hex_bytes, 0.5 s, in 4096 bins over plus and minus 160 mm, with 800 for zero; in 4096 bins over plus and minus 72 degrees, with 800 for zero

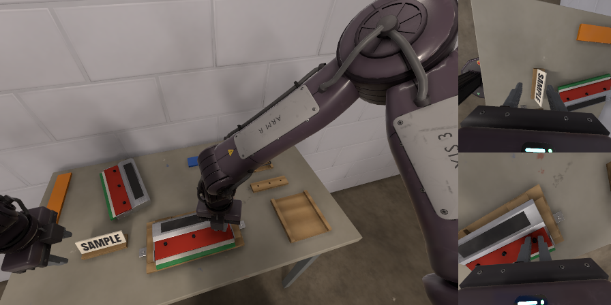R -24 572 255, 0 100 0, 99 0 -12, 14. L -396 503 172, -4 99 15, -28 -16 95, 50. Base. Camera 627, 0 72 70, 100 0 0

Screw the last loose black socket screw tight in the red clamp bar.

7FD7FF8067FF8008BFFFF8008008008008008008B4800800800
